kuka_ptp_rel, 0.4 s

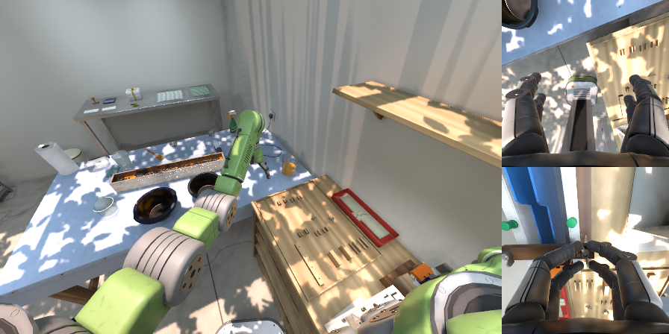R joints 74 -15 71 54 125 142 -59, 198 -598 151, 0 0 -100, -34 94 0, 5, tips 18 -11 147, 18 10 147, -18 12 147, -18 -10 147. L joints -23 67 -11 62 104 166 -143, 635 -38 293, 0 0 -100, 0 -100 0, 126, tips 18 74 147, 18 -74 147, -18 -74 147, -18 74 147. Torso joints 825. Base. Camera 116 -7 827, 73 -4 -68, -6 -100 0

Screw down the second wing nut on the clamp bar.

R: PTP_REL {A1 0.10, A2 4.05, A3 -9.10, A4 8.15, A5 -5.64, A6 7.13, A7 42.40}
R: GRIP(2.8)
R: SET_thumb({thumb_x 0.4, thumb_y 1.3, thumb_z 0.8})
R: SET_middle({middle_x 0.0, middle_y -1.0, middle_z 0.1})
L: PTP_REL {A1 -0.02, A2 0.02, A3 -0.01, A4 -0.03, A5 0.03, A6 -0.05, A7 0.06}
